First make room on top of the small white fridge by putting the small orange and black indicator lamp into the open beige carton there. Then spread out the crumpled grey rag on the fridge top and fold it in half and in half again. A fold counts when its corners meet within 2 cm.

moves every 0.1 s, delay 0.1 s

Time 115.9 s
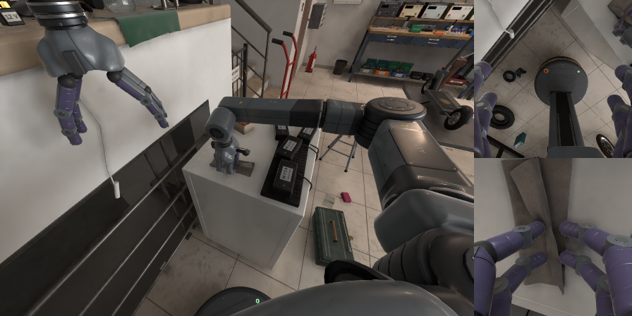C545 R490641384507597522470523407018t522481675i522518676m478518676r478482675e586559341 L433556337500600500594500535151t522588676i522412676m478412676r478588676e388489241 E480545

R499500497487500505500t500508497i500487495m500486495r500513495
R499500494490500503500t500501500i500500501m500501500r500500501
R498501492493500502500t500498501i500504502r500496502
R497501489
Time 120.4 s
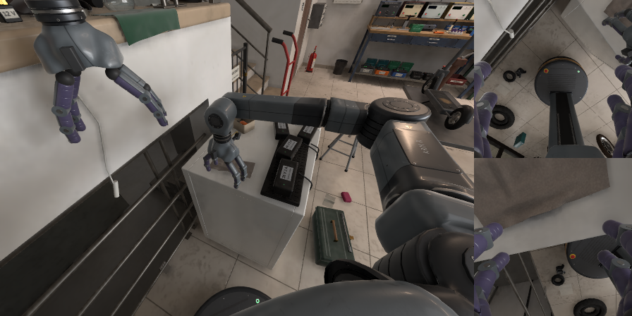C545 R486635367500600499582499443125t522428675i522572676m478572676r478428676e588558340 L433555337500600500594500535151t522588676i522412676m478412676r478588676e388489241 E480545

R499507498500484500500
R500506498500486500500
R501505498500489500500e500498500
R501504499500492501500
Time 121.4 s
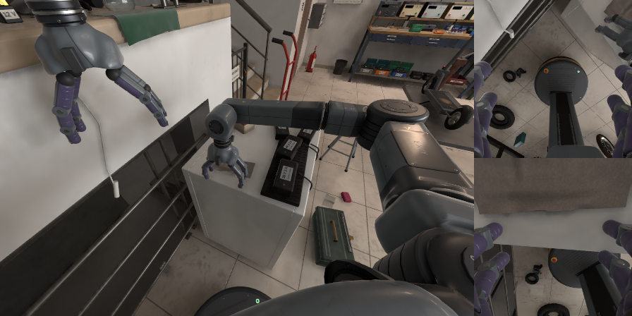C545 R486639366500600499595500469125t522428675i522572676m478572676r478428676e588559340 L433555337500600500594500535151t522588676i522412676m478412676r478588676e388489241 E480545

R499504499499500500500
R500505500
R500505500498499501500
R500505500
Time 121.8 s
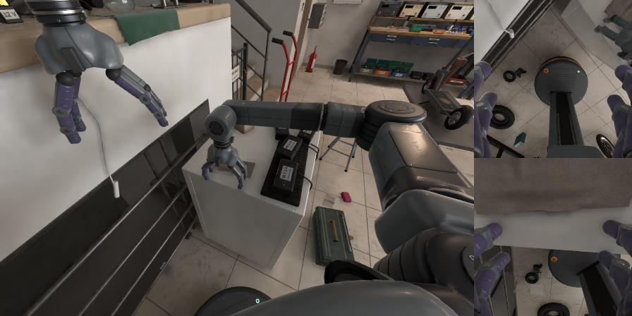C545 R486641366500600498595500469125t522428675i522572676m478572676r478428676e587560340 L433555337500600500594500535151t522588676i522412676m478412676r478588676e388489241 E480545

R500504501
R500503501499501500500
R500500500500500500500
hold
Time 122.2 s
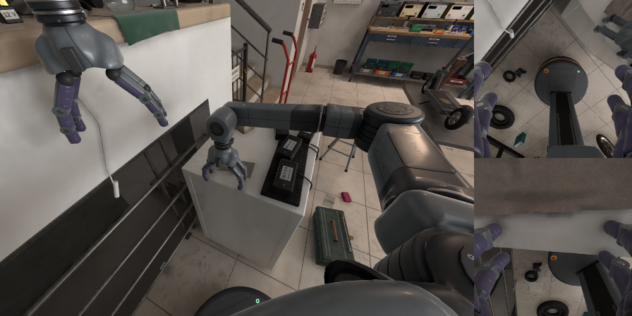C545 R485642366499600496595500469125t522428675i522572676m478572676r478428676e587561341 L433555337500600500594500535151t522588676i522412676m478412676r478588676e388489241 E480545

hold
hold
hold
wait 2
R501500502
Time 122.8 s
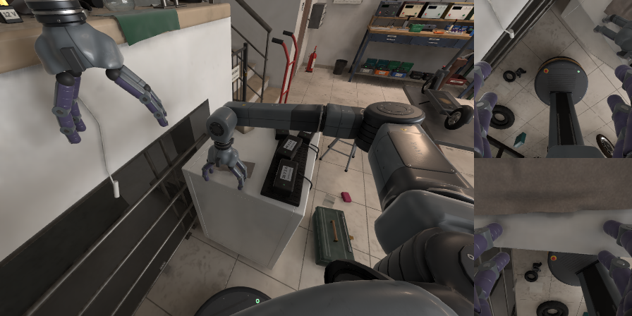C545 R486642366499600497595500470125t522428675i522572676m478572676r478428676e587561340 L433555337500600500594500535151t522588676i522412676m478412676r478588676e388489241 E480545

R501500504
R502501505
R502501504
R502501504i500499501
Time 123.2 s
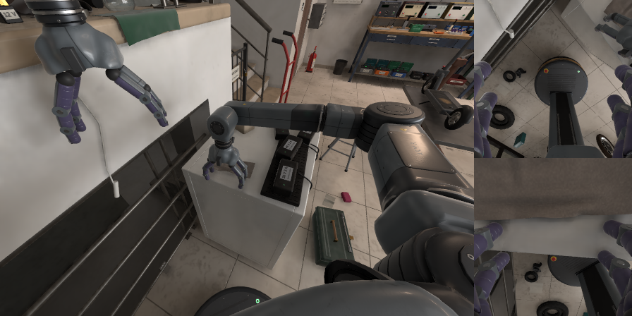C545 R486642368499600497595500470125t522428675i522573676m478572676r478428676e587561340 L433555337500600500594500535151t522588676i522412676m478412676r478588676e388489241 E480545

R501501505
R501501505
R502501505
R502501505i500498500
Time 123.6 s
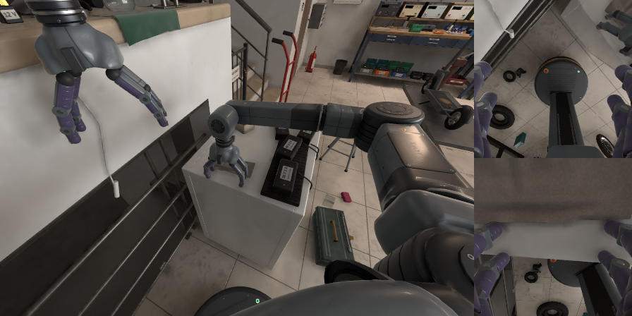C545 R487642370500600497595499470126t522428675i522573676m478572676r478428676e587561341 L433555337500600500594500535151t522588676i522412676m478412676r478588676e388489241 E480545

R502501505i500497500
R501501503500500501500
hold
hold
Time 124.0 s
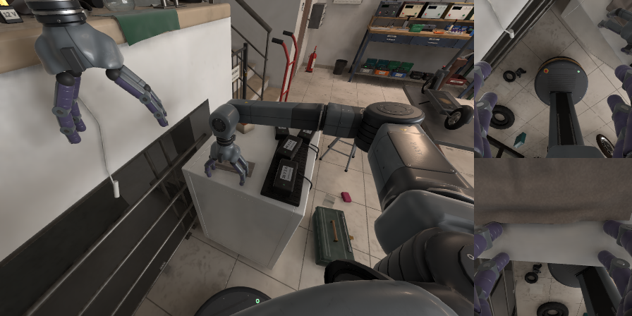C545 R487642371499600497595500469125t522428675i522572676m478572676r478428676e587561340 L433555337500600500594500535151t522588676i522412676m478412676r478588676e388489241 E480545

R500493499501500500500
R500485498
R499482497502500501500i500500501
R499484497502500501500i500501500
